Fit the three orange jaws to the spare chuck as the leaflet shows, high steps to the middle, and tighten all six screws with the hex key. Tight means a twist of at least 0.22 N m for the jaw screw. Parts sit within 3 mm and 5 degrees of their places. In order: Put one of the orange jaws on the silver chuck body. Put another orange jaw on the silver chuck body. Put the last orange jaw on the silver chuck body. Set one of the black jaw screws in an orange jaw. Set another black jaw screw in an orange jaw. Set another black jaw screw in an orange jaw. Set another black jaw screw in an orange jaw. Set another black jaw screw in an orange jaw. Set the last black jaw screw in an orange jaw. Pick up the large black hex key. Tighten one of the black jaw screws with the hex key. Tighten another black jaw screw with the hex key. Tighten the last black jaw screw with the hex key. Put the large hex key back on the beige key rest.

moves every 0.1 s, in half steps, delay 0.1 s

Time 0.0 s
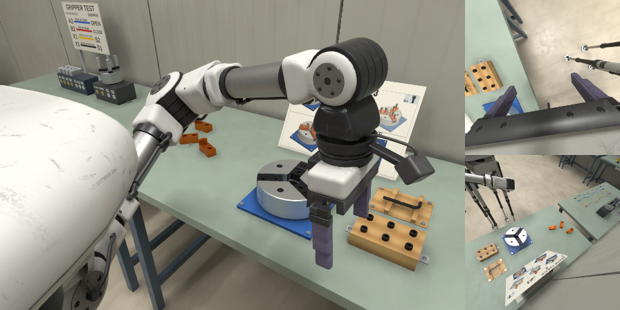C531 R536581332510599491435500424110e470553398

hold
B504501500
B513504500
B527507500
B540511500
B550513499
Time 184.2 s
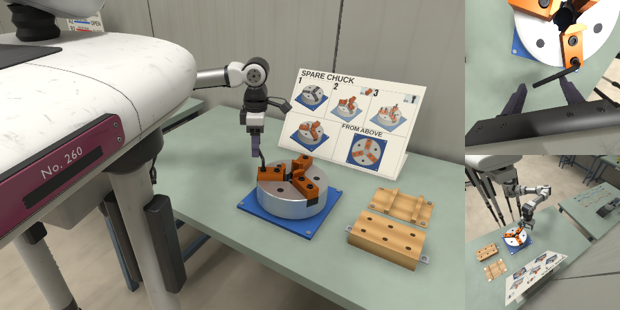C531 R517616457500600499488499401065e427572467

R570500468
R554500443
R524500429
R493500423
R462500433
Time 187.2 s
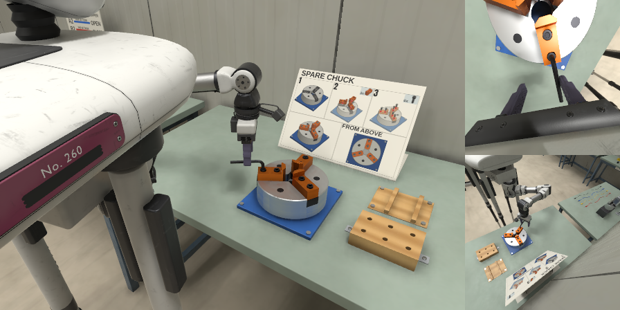C531 R507616446500600500488500401066e419574466

R501500519e492476493
R500500516e495476493
Re496484495
hold
R501502510
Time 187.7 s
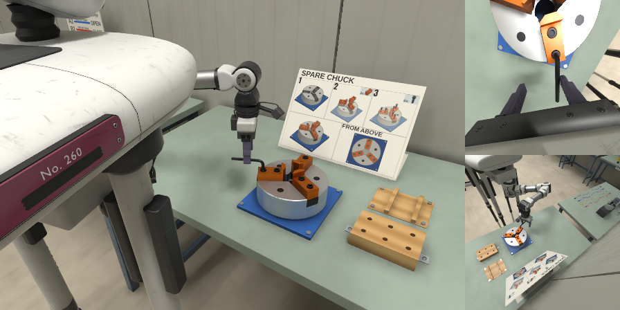C531 R507616448500600499488499401067e418570464

hold
R502502508503500499490
R504502500503504499500
R510502490503510499474
R517502473502518501500
R524502465500520500480
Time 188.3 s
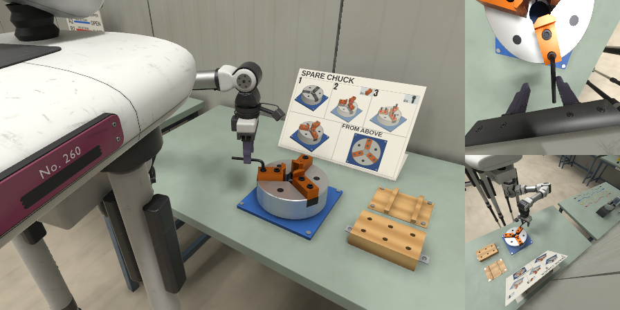C531 R507617445500600499482499402045e418570465

R520502468493518501500
R512502475485514503500
R504498484475508504500
R501496494468504508495
R497496501465502510500
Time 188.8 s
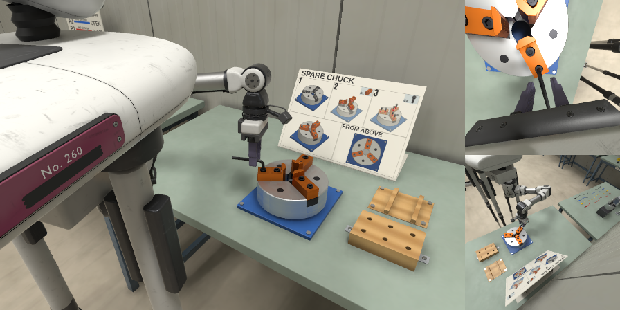C531 R511617439497599485470485406027e425573467

R497496501463502509500e507518504
R497496501463502509500
R497496501465500510496e510512503
R498498499465500510500e510512503
R497498498465502510500e508506502
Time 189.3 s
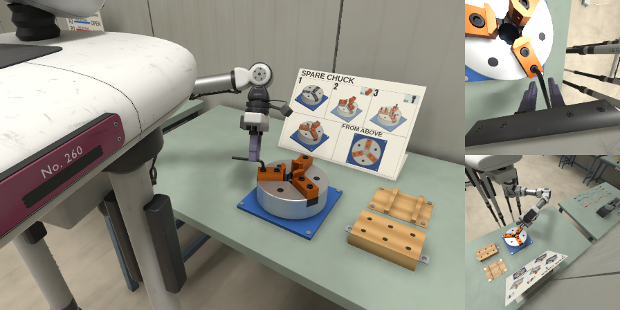C531 R510615439487586451472449419023e427579468

R497500498463502509500
R497502498465500510500e514516503
R497504496465500510500
R497502496465502510497
R497502498468502508500
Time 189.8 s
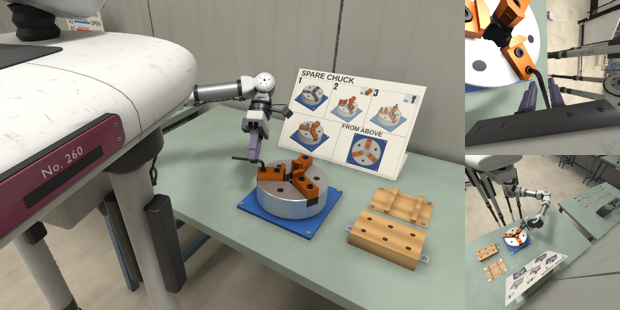C531 R509616438480566428476425438023e430583469

R497502498473500508500
R497500498481500505500
R498500499489500503500
R500500500495500502500
R500500500
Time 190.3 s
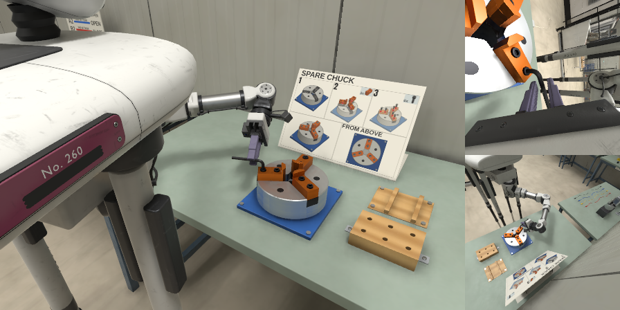C531 R509616438477550417480414454020e433591469

hold
R500500500500500500480
hold
hold
hold
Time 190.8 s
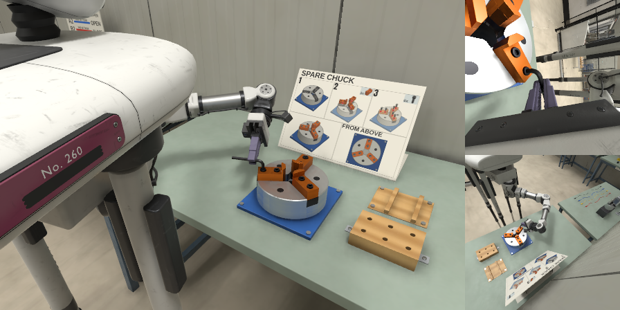C531 R508616438477550417480414454007e433591469

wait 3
R500498500502500501500
R500498500501500503500
R501496498501498503500
R501492498500498504500
R500486500
R503484499502500501500
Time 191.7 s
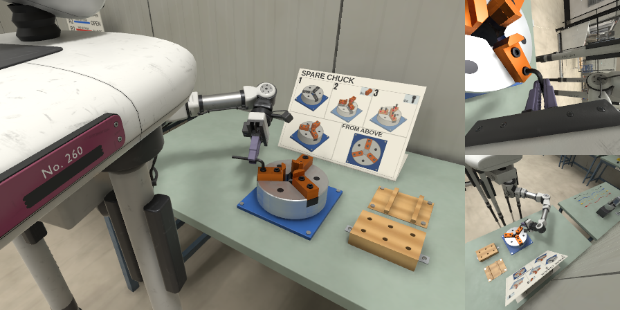C531 R509615438476550417483413453007e433589470

R516480495507500499500
R534478492514502496500
R561482488523506492500e556456499
R581488486531506490500e574448495
R592488483534508489500
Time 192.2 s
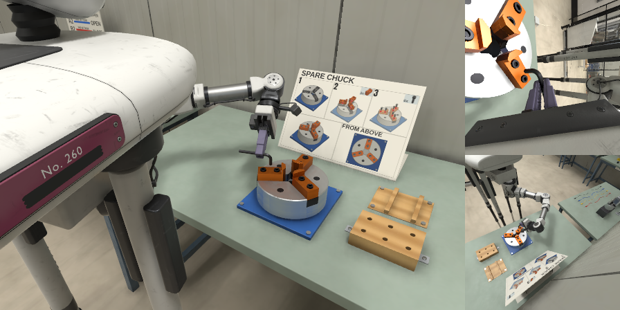C531 R516610437476558422480419445007e440583470

R593488481535508487500
R595490482536506485500
R594490484536506485500
R594494484536508485500
R593500485537508484500
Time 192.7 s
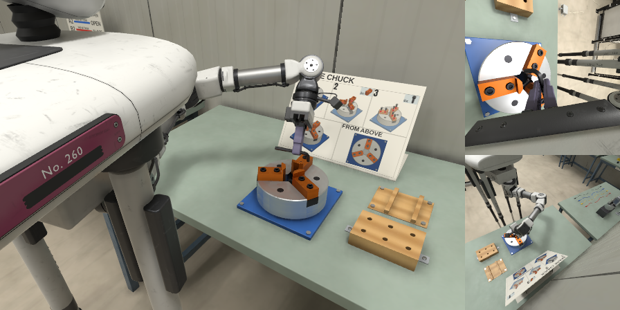C531 R543607432480584449466445423007e467568463

R592508487535506483500
R589516488535506483500
R587526487535506483500
R587534487535508483500
R586544489535508483500
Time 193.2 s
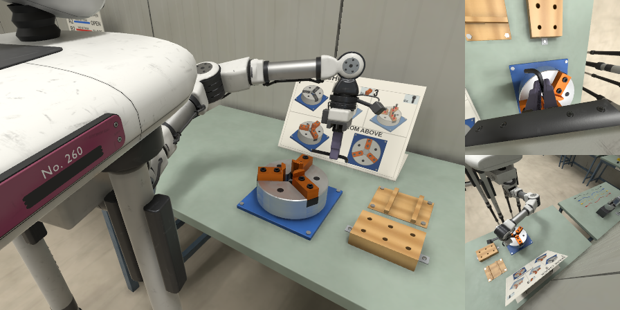C531 R565610428489597476456474414007e481563456

R584550489533508482500
R581556490534508480500
R581558490534506480500
R582558488532506479500
R582558488532508479500
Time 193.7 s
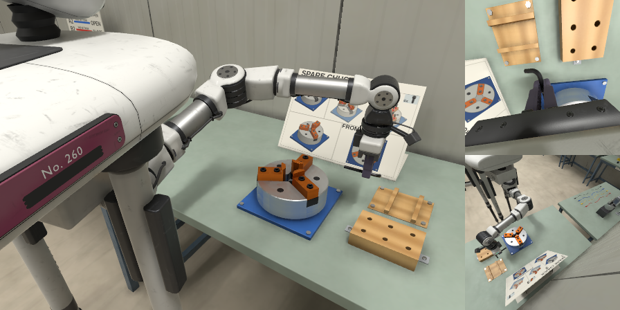C531 R589624424506599510448512415007e499564444

R581556490532508479500
R581554490532508479500
R574550491529508482500
R562544491523506483500
R544530495517504486500
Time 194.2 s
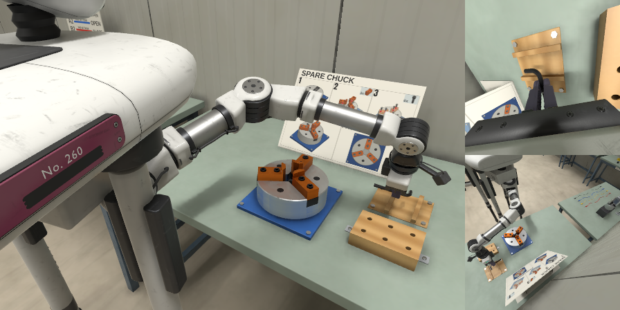C531 R608637421523592533447540425007e510569434

R527520497512502491500
R512510500
hold
hold
hold
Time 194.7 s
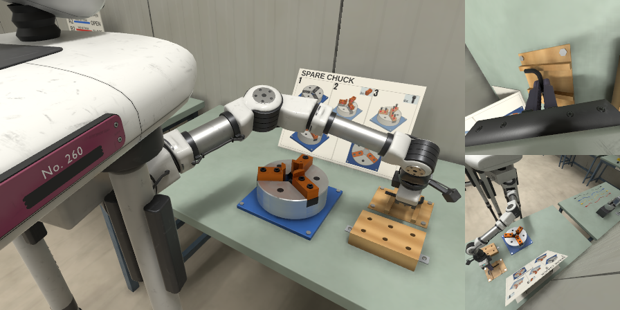C531 R615641420530587540449550430007e514572429

R500500500
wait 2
R500502500
R500506500
R499512502
R497514501
R498514499
R498512499
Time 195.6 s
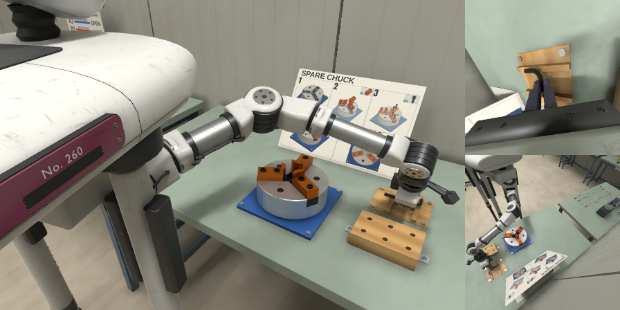C531 R615643421530586540449550430007e514573429

R500508500
R500504500
hold
hold
R500500500500500500510
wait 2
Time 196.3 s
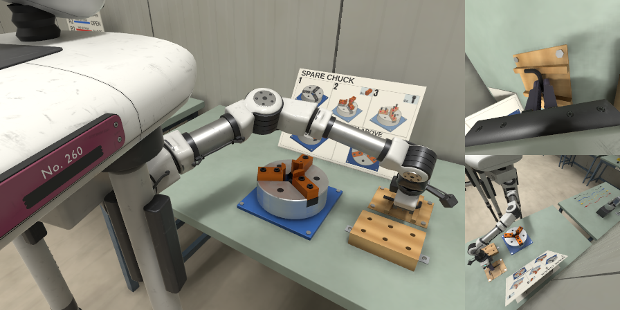C531 R614645420530586540449550430007e514574429

hold
hold
hold
R498498499
R497492496
R495482493500500500507
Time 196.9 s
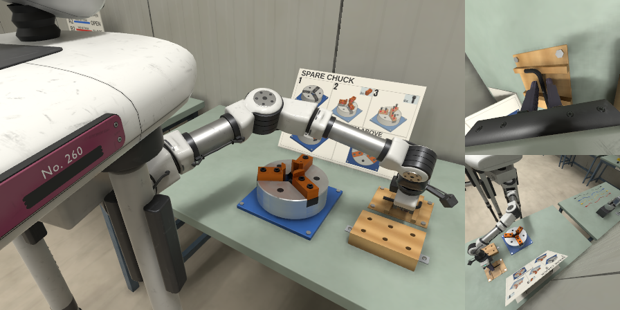C531 R614645420530586540449550430017e514573430

R492468489
R491452488500500500517e492464498
R491434488
R491422491499500502523
R493414492
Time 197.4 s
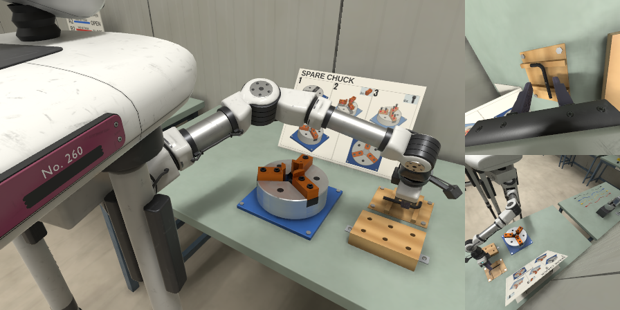C531 R612633417530586540449550430047e512564429

R495416493500500500520
R496426491
R497444494502500501506e497488498
R497462496e499502502
R500480500e498506503
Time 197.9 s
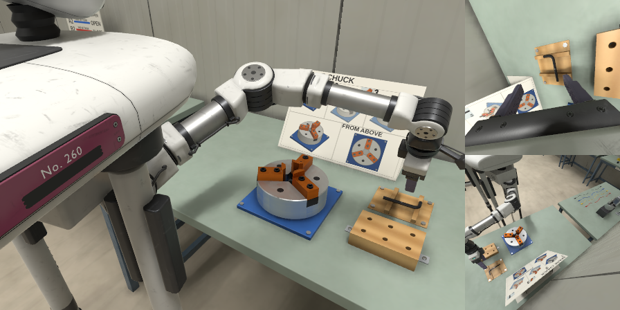C531 R611614415530587540448550430080e510558428

R500492500500500500500
hold
hold
hold
hold
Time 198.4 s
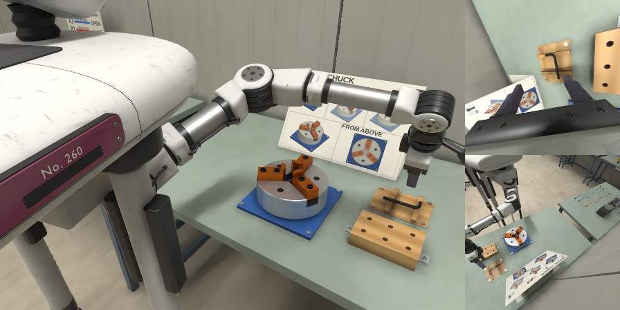C531 R611612415530587540448550430080e510559429

hold
hold
hold
hold
hold
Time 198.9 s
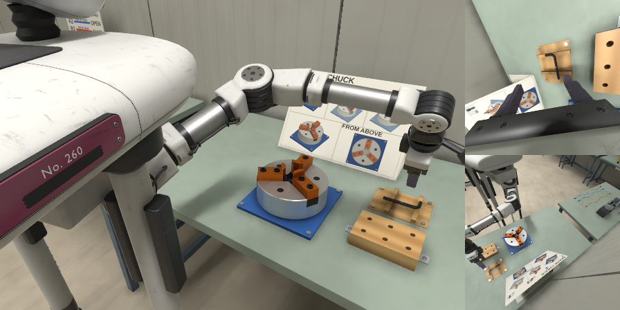C531 R611612415530587540448550430080e510559429

done
